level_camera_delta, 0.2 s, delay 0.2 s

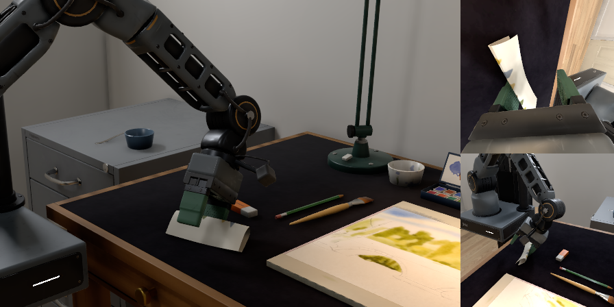R -49 464 1069, -28 81 -51, -40 -58 -71, 66. Camera 500, 0 31 95, 100 0 0

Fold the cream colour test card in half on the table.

R507492511500500500528
